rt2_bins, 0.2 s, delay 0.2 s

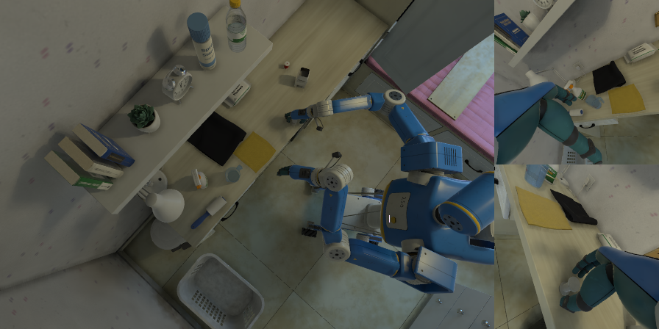R 601 -397 879, 0 0 -100, 100 0 0, 51, tips 15 14 125, 21 79 126, 4 81 125. L 609 -55 1233, 0 0 -100, -100 0 0, 96, tips 15 12 123, 21 -106 124, 4 -106 125. Base. Camera 773 108 2279, 3 -16 -99, -98 -18 0

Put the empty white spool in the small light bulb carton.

0 128 128 128 128 128 128 122 128 123 129 128 132 129 128 129 129 128 128 128 128 128 128 0 128 128 128 128 128 128 128 128 128 128 128 128
